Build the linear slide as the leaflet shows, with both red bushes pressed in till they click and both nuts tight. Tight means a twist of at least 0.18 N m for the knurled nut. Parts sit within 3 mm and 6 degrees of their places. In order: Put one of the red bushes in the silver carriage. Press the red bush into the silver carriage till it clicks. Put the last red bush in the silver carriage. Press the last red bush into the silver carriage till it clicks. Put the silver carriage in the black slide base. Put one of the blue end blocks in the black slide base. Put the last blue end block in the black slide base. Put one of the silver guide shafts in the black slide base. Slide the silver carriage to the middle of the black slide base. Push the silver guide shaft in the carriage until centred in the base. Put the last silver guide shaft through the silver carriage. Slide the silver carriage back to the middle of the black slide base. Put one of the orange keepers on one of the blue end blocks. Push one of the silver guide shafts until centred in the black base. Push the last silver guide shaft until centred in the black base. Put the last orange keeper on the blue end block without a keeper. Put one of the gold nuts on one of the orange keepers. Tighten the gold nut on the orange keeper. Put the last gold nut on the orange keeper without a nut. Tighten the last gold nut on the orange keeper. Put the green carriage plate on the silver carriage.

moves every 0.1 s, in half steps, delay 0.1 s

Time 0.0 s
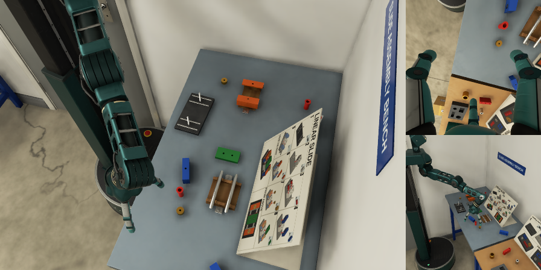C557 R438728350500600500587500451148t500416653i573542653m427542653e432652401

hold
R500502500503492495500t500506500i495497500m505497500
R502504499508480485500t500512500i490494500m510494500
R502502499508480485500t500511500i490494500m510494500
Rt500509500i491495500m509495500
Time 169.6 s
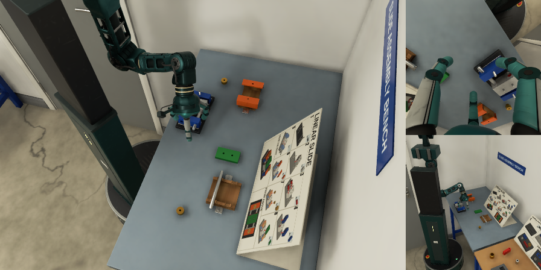C557 R474755431500600500502500600131t500426657i564537654m436537654e419716481

Rt500494497i505503499
hold
R502500509500496500500t500504500i496498500m503498500
R505502530500484500500t500508500i490494500m509495500
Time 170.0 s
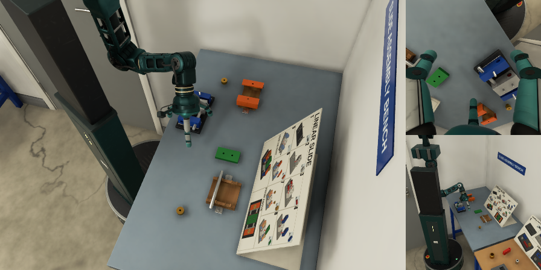C557 R474755431500600500502500600148t500416653i573542652m428542652e419716481

R509502550500474500500t500505500i491495500m506497500
R510502563500466500500t500503500i496498500m503498500
R511502570500464500500t500502500i499499500m502499500
R511502570502462499500
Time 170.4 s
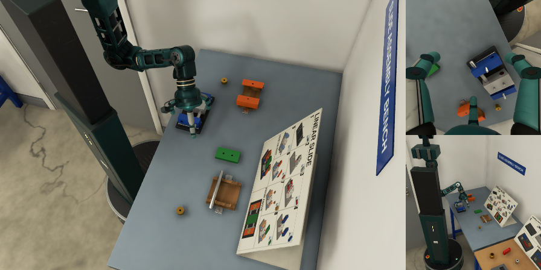C557 R476755442500600499482501598134t500423653i564537653m435538653e412716483

R512502569503462500500t500503500
R514504568503462500500i495497501m504498501
R513506570502464499500t500500499i500500499m500500499
R511506570502464499500t500502500i496498500m504498500
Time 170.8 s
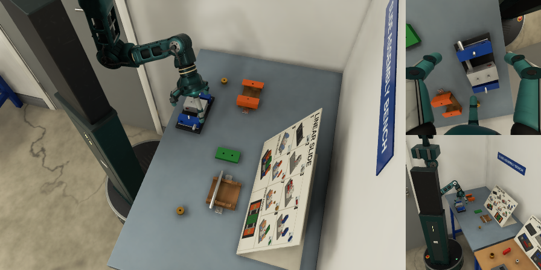C557 R478756456500600500456500590128t500426653i561535653m438536653e407715482

R511506565502466499500t500501500i502501500m499501500
R510510555503470500500i502501500m499501500
R506510540503478500500
R503506521502488499500
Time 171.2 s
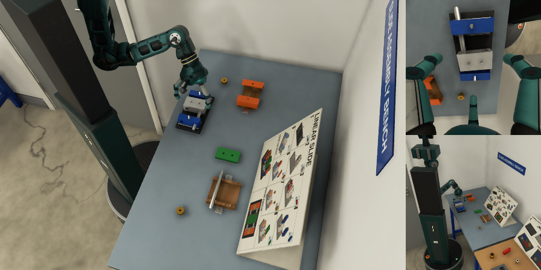C557 R480758469500600500437500578128t500427653i562536653m437536653e405715480

hold
hold
R500500500501500502500
R500500500
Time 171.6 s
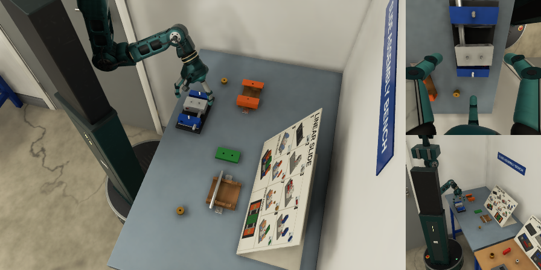C557 R480758471501600500434500575129t500427653i563536653m437536653e404715480

hold
hold
Rt500502500i499499500m495503500
hold
Rm495503500
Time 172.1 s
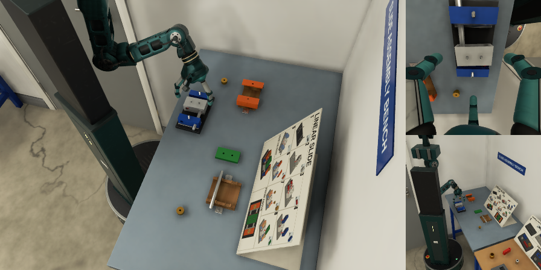C557 R480758471500600501434499575130t500428653i562536653m434538653e404715480

Rm497502500
hold
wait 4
R500514500
R500530500500498500500
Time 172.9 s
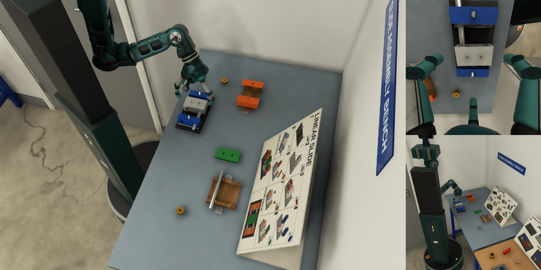C557 R480758471500600501434500575132t500429653i562536653m430540653e404715480

R499538498
R500538500500498500500
R498534501
R498528501500498500500
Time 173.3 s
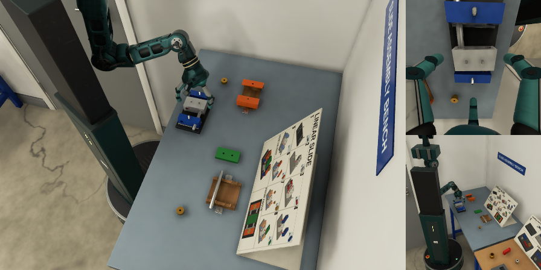C557 R480766471500600501433499575132t500429653i562536653m430540653e403715480

R497516500
R500506500
hold
hold
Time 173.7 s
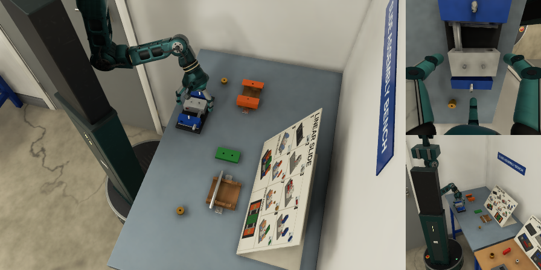C557 R480769471500600501433499574132t500429653i562536653m430540653e403715480

R500500500t500509500i492495500
Rt500513501i485492501
Rt500513501i486492501
Rt500511500i488493500
Rt500507499i489494499
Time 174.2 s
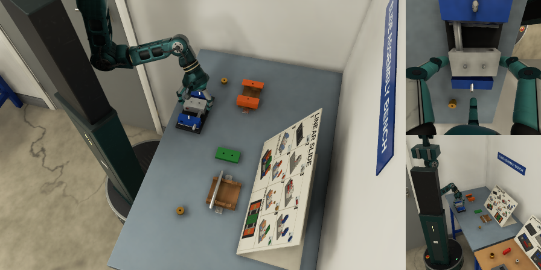C557 R480769471500600501433499574115t500442654i550529653m430540653e403715480

Rt500506498i488493498
Rt500506498i486492498
Rt500508498i484491498
Rt500512498i483490498
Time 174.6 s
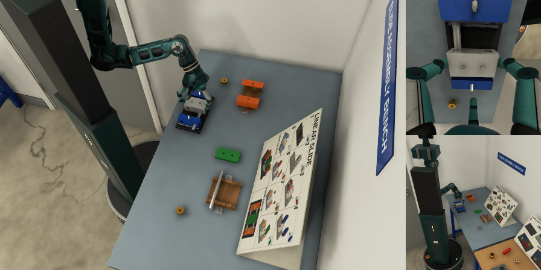C557 R480769471500600501433499574111t500443652i546527652m430540653e403715480

Rt500517498i483490498
Rt500521498
Rt500526497
hold
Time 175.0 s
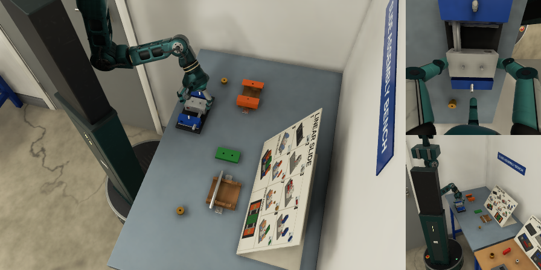C557 R480769471500600501433499574110t500444652i546527653m430540653e403715480

hold
Rt500500501i494496499
R495498491t500501500i489494499
R489498475499502498500t500502500i486492498
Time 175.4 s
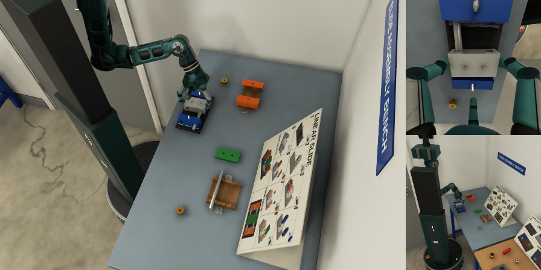C557 R480769470500600501433499574112t500444653i548528653m430540653e402715480

R488500471t500507499i486492499
R494500481t500512498i487492498
Rt500516498
hold
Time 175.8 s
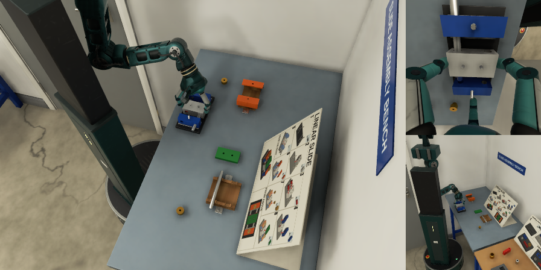C557 R479769466500600501434500575111t500443652i546527652m430540653e401714482

hold
hold
Rt500491500i509505500
Rt500485499i514508499
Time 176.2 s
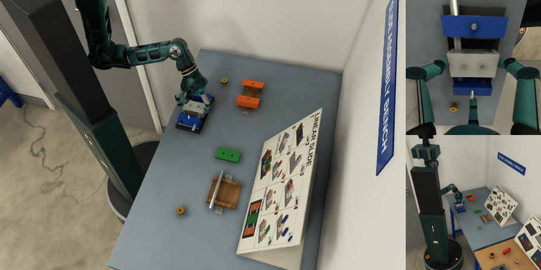C557 R479769466500600501434500575112t500444652i548528652m430540653e401714482

Rt500482498i517510498
Rt500490499i510506499
Rt500501501i500500501
Rt500506502i495497501
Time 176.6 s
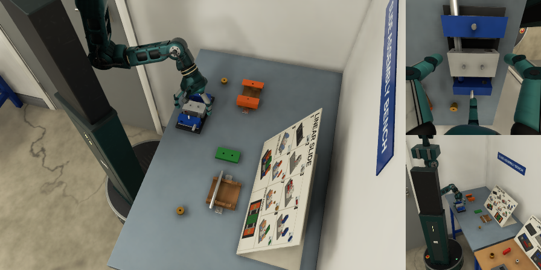C557 R479769466500600500434500575133t500429651i562536651m430540653e401714481

Rt500506501
Ri497498500
hold
Rt500501500
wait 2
R500476500
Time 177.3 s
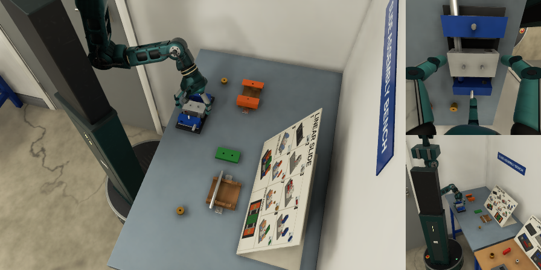C557 R479769466500600500434500575125t500435652i557533652m430540653e401714482

R499454498500502500500
R498444486500512500500t500499500
R497452469500524500500
R496466453500532500500
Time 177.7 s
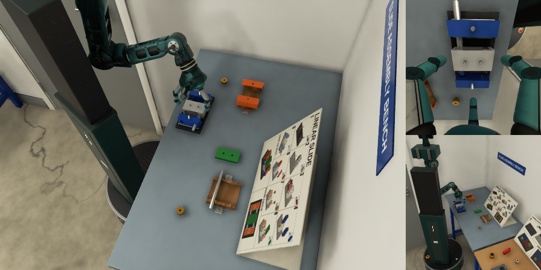C557 R478760464501600500438500578125t500435652i557533652m430540653e403715482

R494480444500536503500
R492488438500536503500
R492492436498536501500
R492496436498536501500
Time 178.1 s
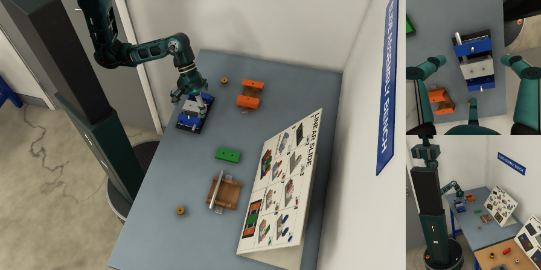C557 R477756453500600501459499591125t500434652i557533652m430540653e409716484

R492498438498536501500
R492500438498536501500
R492500438497536500500
R494502444497532500500
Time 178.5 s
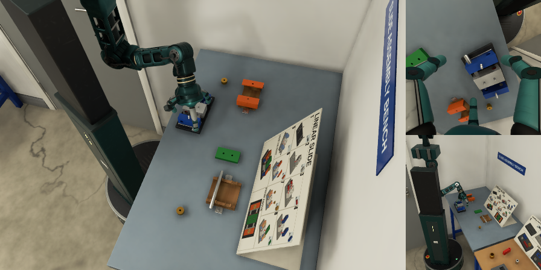C557 R475756440500600501485499599125t500434652i557533652m430540653e415716482

R495504454498526501500
R496502474498514501500
hold
hold
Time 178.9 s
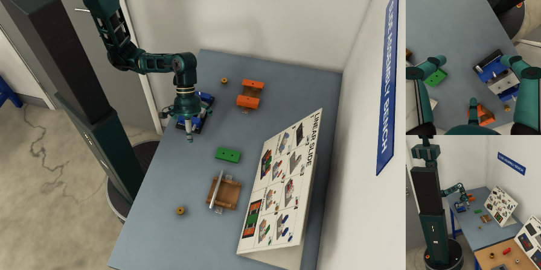C557 R474756432500600500500500600125t500434652i557533652m430540653e419716481

hold
R500500500
hold
hold
hold
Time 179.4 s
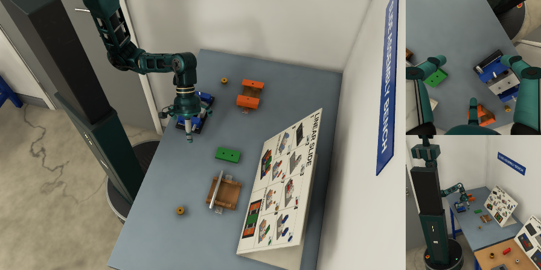C557 R474756432500600500500500600125t500434652i557533652m430540653e419716481

Rt500506502i497498502m503498501
Rt500529507i489493506m516491507
Rt500554505i471483508m533481510
Rt500573493i468482508m547473507
Rt500572478i472484505m539477503
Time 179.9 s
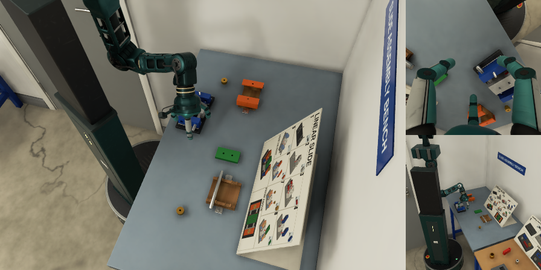C557 R474756432500600500500500600073t500472660i542524659m449529661e419716481

Rt500549478i480488501m523487500
Rt500525484m508495500
Rt500507495i492496498m503498499
Rt500494504i488493490m506496492
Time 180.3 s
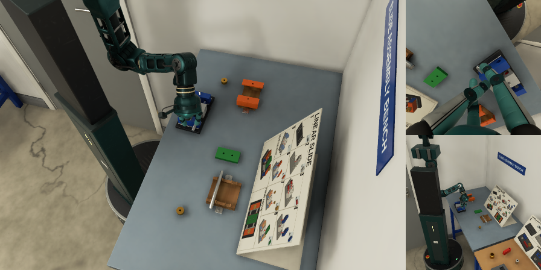C557 R474756432500600500500500600035t500533637i518510662m479512662e419716481

Rt500479513i495497475m507496475
Rt500471515i499499459m505497458
Rt500478510i509505461m496502459
Ri508505473m495503476
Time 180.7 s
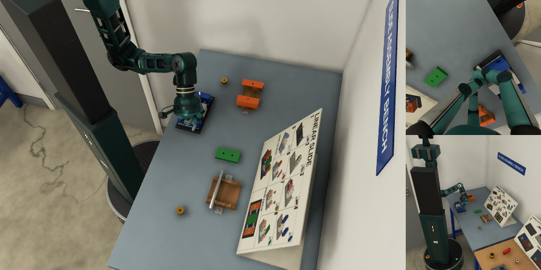C557 R474756432500600500500500600014t500523643i509505641m489506640e419716481

Rt500484509i499499483m499501485
Rt500492503i503501496m498501496
Rt500494501i502501498
R501508502t500495502i502501499
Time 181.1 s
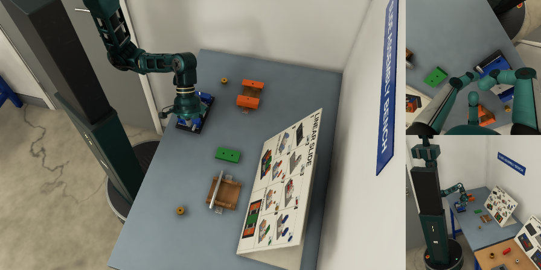C557 R474756432500600500500500600011t500505651i515509614m484509614e419716481

R500524503502502499500
R500538503
R500546503
R500544503
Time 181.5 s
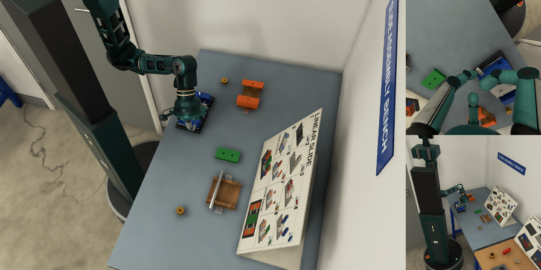C557 R474762432500600500500500600010t500500653i517510613m483510613e418716481

R500538503
R500524503
R501512502
R500502500
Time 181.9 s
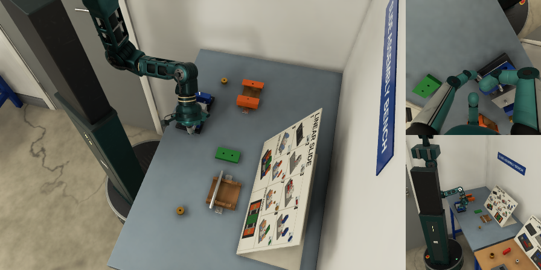C557 R475769433500600500500500600010t500500653i517510613m483510613e417716482

hold
hold
R500502503
R502502506
R504504510
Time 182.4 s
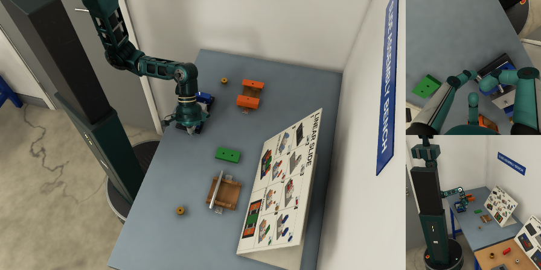C557 R475769433500600500500500600010t500500653i517510613m483510613e417716482

R504504510
R504504510
R504502510
R505502512
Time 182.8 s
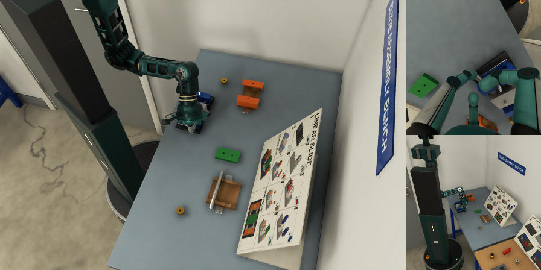C557 R475770435500600500500500600010t500500653i517510613m483510613e416716482

R505502512
R505500512
R505500512
R505500512t500500499
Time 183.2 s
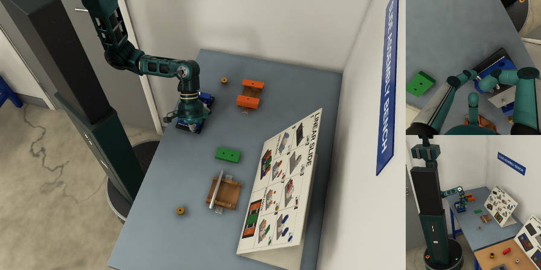C557 R476770437500600500500500600010t500500653i517510613m483510613e416716482

R502500511
R502500509
hold
Rt500501500
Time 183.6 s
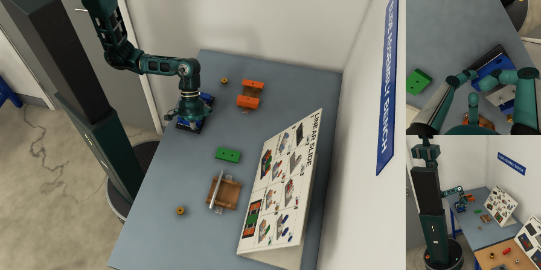C557 R477770439500600500500500600010t500499652i517510613m483510613e416716482

hold
hold
R498490491
R494478481
R493460480
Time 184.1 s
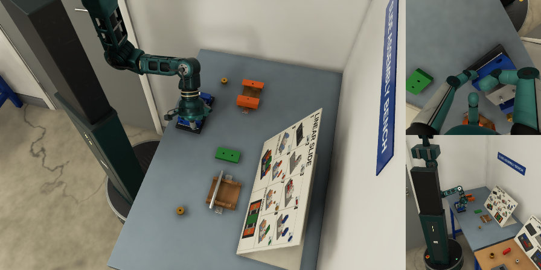C557 R476768438500600500500500600010t500500652i517510613m483510613e416716482

R494446484
R495448488
R496458493
R497476497
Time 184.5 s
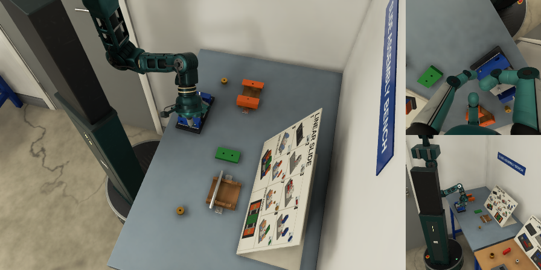C557 R475758435501600500500500600010t500500652i517510613m483510613e418716481

R499490498
hold
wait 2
Rt500491504i502501508m498501508
Rt500466509i514508528m486508528
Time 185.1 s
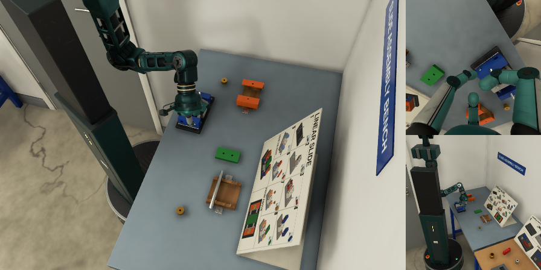C557 R475757435500600500500500600010t500500652i517510613m483510613e418716481

Rt500437506i537521539m463521539
Rt500431498i551529530m449529530
Ri539523513m460523513
Rt500473492i521512501m478513500
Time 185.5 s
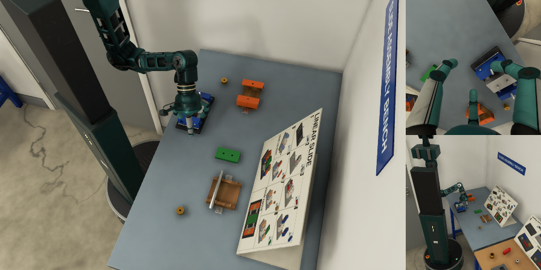C557 R475757435500600500500500600117t500433659i558533654m442533654e418716481

Ri509505498m491505498
Ri505503499
Rt500498499
hold
